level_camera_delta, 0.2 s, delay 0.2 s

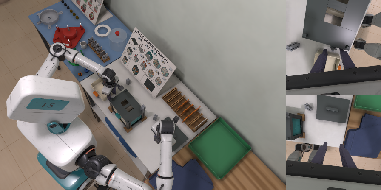R 147 1158 303, 0 100 0, 63 0 -78, 44. L -139 1300 649, 0 100 0, -43 0 -90, 44. Base. Camera 1402, 4 89 45, 100 -5 0

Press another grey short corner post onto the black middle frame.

R500500500500500500500 L499520500500500499500 B500500500
